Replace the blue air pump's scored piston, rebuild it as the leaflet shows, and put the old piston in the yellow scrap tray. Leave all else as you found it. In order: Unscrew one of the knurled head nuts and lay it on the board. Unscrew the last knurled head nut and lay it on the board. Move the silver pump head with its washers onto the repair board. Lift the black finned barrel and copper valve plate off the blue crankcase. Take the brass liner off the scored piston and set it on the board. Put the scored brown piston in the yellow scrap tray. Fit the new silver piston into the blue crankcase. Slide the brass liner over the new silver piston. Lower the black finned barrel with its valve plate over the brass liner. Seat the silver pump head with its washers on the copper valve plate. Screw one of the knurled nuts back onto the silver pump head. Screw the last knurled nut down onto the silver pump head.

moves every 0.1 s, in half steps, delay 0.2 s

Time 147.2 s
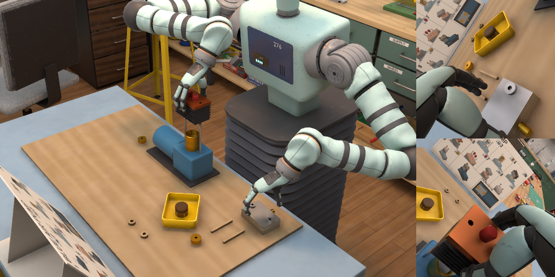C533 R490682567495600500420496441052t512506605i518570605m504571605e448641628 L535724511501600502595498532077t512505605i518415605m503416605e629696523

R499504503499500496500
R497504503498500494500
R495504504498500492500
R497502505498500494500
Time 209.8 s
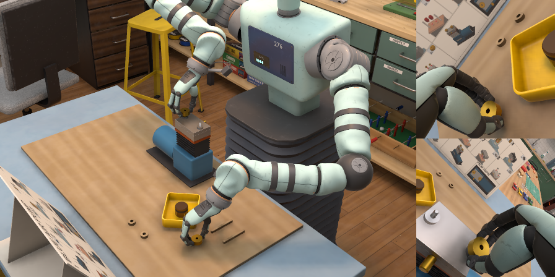C533 R484690575494600503431498427025t514521604i519559605m503557605e450619638 L492734492500600502587499549020t513478604i517445605m503444605e587692508

R501498502500384500500t499497500i500504500m500504500
R503496501497388499500
R500494500497394499500m500502500
R500494500497394499500t500498500m500502500
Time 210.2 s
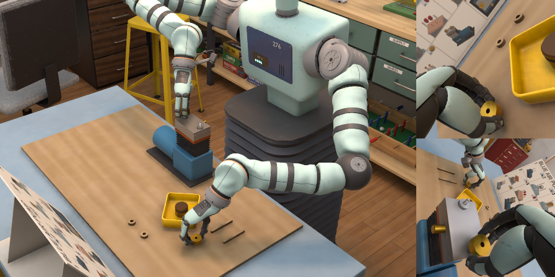C533 R482691576494600499509500400031t513518604i519563605m503561605e441631656 L492734492500600502587499549020t513478604i517445605m503444605e587692508

R500496500497392497500t499501500i499499500m500499500
R500496500497390497500t499505500i499496500m500496500
R500496500499386496500t499504500
R502496499499384496500t500504500i500496500m500496500
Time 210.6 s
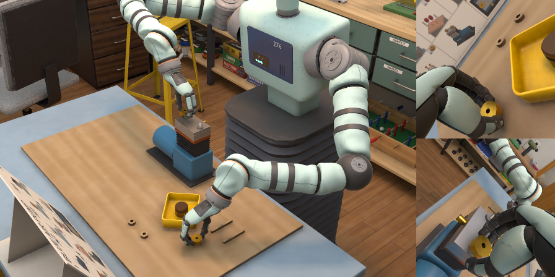C533 R480691574497600496579499439028t513520604i518561605m503560605e440641655 L492734492500600502587499549020t513478604i517445605m503444605e587692508

R502496499499388496500t500503500i500501500m500501500
R501496502497424499500t501500500i499500500m501500500
Rt500505499i500497500m501499500
R501498504501532502500t501510497i500493499m500496499
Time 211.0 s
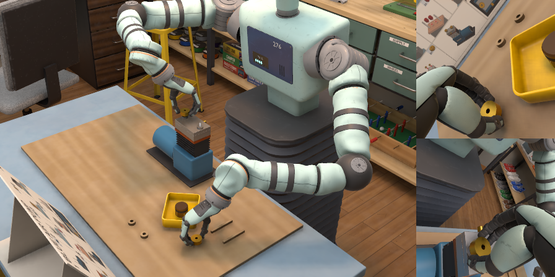C533 R480690573503600495600497501026t513522604i517560605m503559605e442647640 L492734492500600502587499549020t513478604i517445605m503444605e587692508

R501498502501584502500t501512497i500492499m500496499
R501498502498610501500t501513497i500493498m500495499
R501496502498616501500t502512497i499493498e490456576
R501496502498612501500i499492498
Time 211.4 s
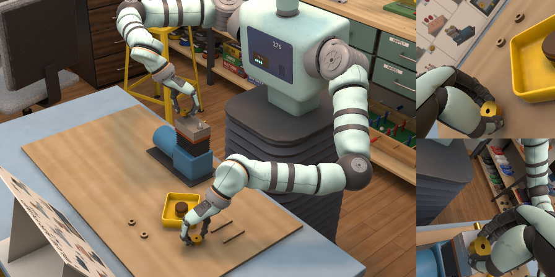C533 R480691574499600495587499451022t513524604i518558605m503558605e440645651 L492734492500600502587499549020t513478604i517445605m503444605e587692508

R501498502497606499500
R501498502497604499500
R501496502498604501500
R499496503498606501500
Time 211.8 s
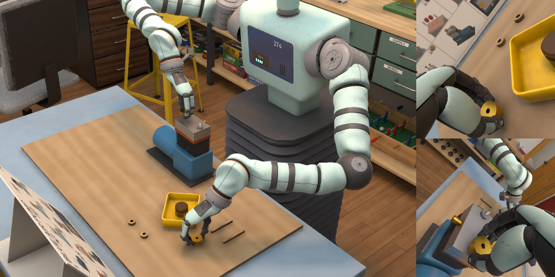C533 R482691575495600499513499401021t513524604i518559605m503558605e441631658 L492734492500600502587499549020t513478604i517445605m503444605e587692508

R498498501498612501500
R500498500499616503500
R500496500499616503500
R498496501499592503500t500506498i500496499m500498499
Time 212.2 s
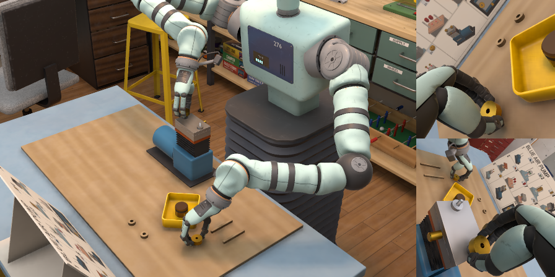C533 R484691575495600502442499418021t514524604i518558605m504557605e447621644 L492734492500600502587499549020t513478604i517445605m503444605e587692508

R499496503499544503500t500501500i501500500m500501500
R497496503500488500500t501500500i500502500
R499498504501434497500t501500500i500503500m500503500
R499498504500400500500t500499500i499503500m500503500
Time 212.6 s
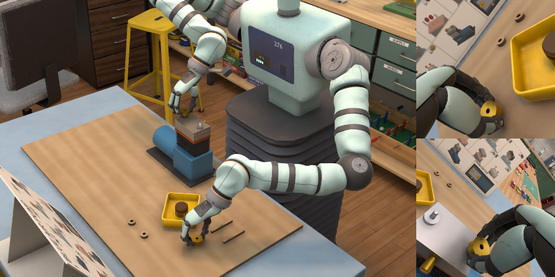C533 R484690574495600503418497443024t514521604i519558605m504557605e454614635 L492734492500600502587499549020t513478604i517445605m503444605e587692508

R497498505500386500500t499499500i500503500m500504500 Lt499486496m501507497
R499498504499386498500t499497499i500503500m500504500
R501498502499390498500t499496500i500501500
R502496499497394499500e484548536
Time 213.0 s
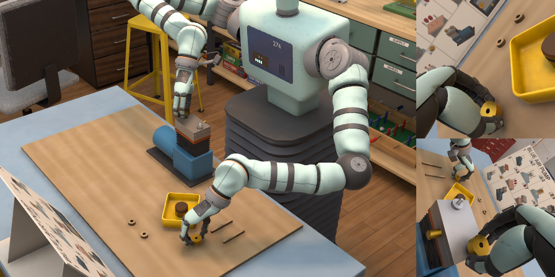C533 R482691576494600500495500400030t514519604i518562605m504562605e442628654 L492734492500600502587499549020t512478604i517445605m504443605e587692508

R501496497497394497500e485568511
R499496498499392496500t499503500i500498500m500497500
R500496500499388496500t499505500i500496500m500496500
R502496499499386496500 Lt501485496i500508497
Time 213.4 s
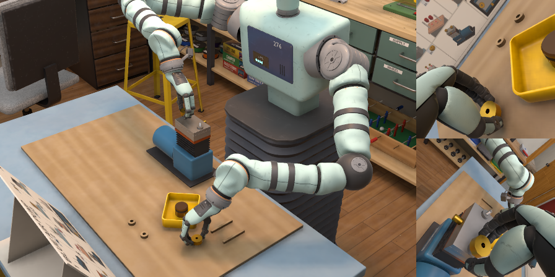C533 R481691575495600496561500421032t513517604i518562605m503562605e440640657 L492734492500600502587499549020t512478604i517445605m504443605e587692508

R502494499499386496500t500504500i500501500m500496500
R503494501499396496500t500504500m500501500
R503496501499436498500t500502500i500498500m500499500
R503496501500488500500t500506498i499494499m500498499
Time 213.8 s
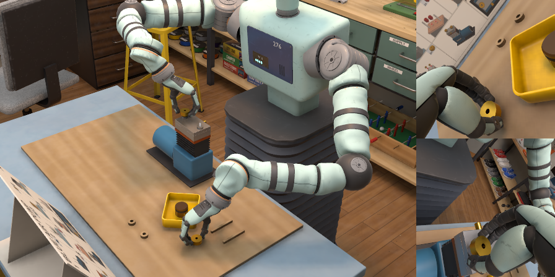C533 R480690573502600495600498493025t513522604i518562605m503559605e442648642 L492734492500600502587499549020t512478604i518446605m504444605e587692508

R501496504500550500500t501511497i499490498m500496499
R501498504500596500500 Lt502485496m500507498
R501498504500612500500t502512497i500492498m500496499e485474578
R499496504498614501500
